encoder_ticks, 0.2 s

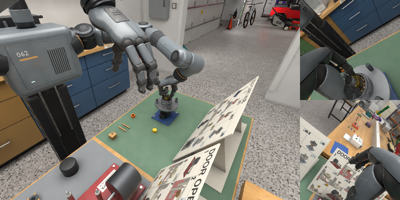R joints 98 39 -52 73 -114 95 -130, 610 22 404, 0 0 -100, 100 0 0, 96, tips 17 -13 122, 29 106 123, 6 107 125, -18 107 121. L joints 70 70 -69 86 119 -111 -131, 507 342 134, 0 2 -100, 96 27 1, 11, tips 20 -27 123, 25 -64 124, 6 -45 64, -14 -42 56. Torso joints 684. Camera 843 -200 554, -52 64 -57, 78 63 0
3168,2489,1451,2877,751,3126,570,96,17,-13,122,29,106,123,6,107,125,-18,107,121,2839,2849,1260,3022,3398,790,555,11,20,-27,123,25,-64,124,6,-45,64,-14,-42,56,684

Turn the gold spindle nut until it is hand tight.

3168,2488,1451,2877,751,3126,570,96,17,-13,122,29,106,124,6,107,125,-18,107,121,2840,2848,1260,3021,3396,789,551,0,20,-57,112,23,-37,112,6,-45,64,-13,-42,56,684
